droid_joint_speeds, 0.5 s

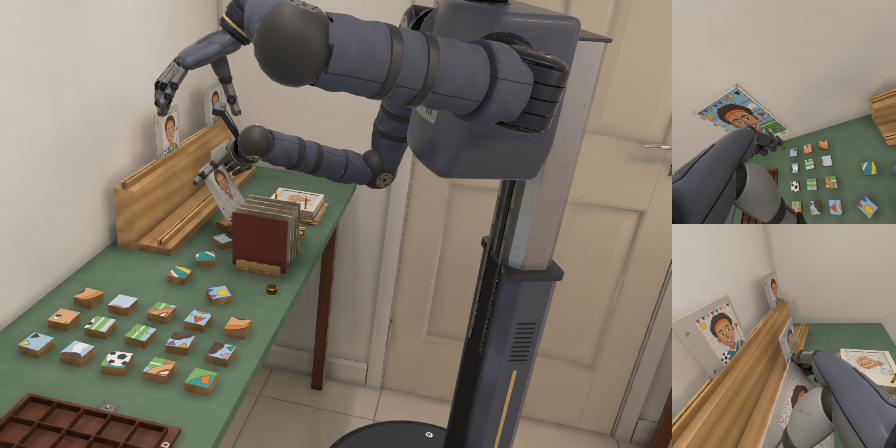R joints 5 15 -13 108 -40 -98 132, 504 -375 938, 66 -28 -69, -38 -93 1, 96, tips 15 -22 118, 21 115 119, 4 109 124, -13 112 118, -28 103 103. L joints 99 16 -85 106 64 -94 88, 508 -30 1182, 0 0 -100, -100 0 0, 96, tips 15 12 123, 21 -106 124, 4 -106 125, -13 -107 122, -28 -104 102. Torso joints 795. Base. Camera 466 1025 1470, -17 -89 -42, -98 15 8

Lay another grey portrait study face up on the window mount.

[-0.05, 0.09, 0.36, 0.12, 0.41, -0.35, -0.65, 0.00, 0.000, 0.000, 0.000, 0.000, 0.000, 0.000, 0.000, 0.000, 0.000, 0.000, 0.000, 0.000, 0.000, 0.000, 0.000, 0.00, 0.00, 0.00, 0.00, 0.00, 0.00, 0.00, 0.00, 0.000, 0.000, 0.000, 0.000, 0.000, 0.000, 0.000, 0.000, 0.000, 0.000, 0.000, 0.000, 0.000, 0.000, 0.000, 0.000, 0.000, 0.000, 0.000]
